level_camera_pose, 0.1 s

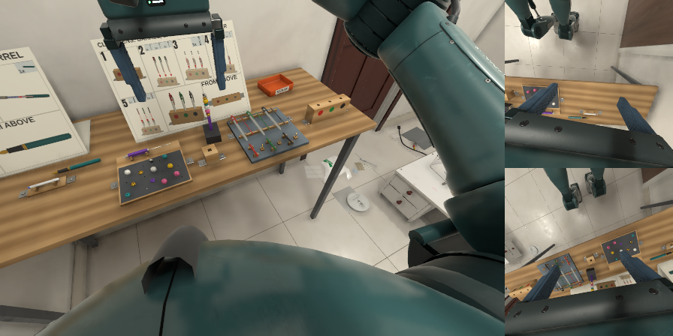R -108 162 295, 0 100 0, -96 0 -28, 110. L -428 190 93, 0 100 0, -96 0 -28, 110. Base. Head -16 51. Camera 478, 0 77 63, 100 0 0
R473540324500600500404500472110 L393547273500600500404500472110 B500500500 E500500

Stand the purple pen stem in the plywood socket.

R473541324500600500404500472110 L393548273500600500404500472110 B524531524
